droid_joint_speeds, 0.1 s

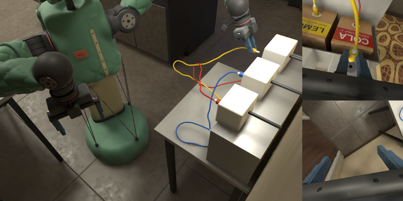R joints 122 39 -98 99 -64 98 -119, 728 -134 412, 0 0 -100, 0 100 0, 110. L joints 15 123 -20 121 92 -52 52, 605 646 268, 45 21 -87, -41 91 0, 18. Torso joints 573. Base. Camera 1216 -80 974, -62 22 -76, 44 89 -10

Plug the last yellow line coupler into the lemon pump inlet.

[0.00, 0.00, 0.00, 0.00, 0.00, 0.00, 0.00, 0.00, 0.01, 0.00, -0.01, 0.00, -0.01, 0.02, -0.04, 1.00, 0.001, 0.000, 0.000, 0.00]
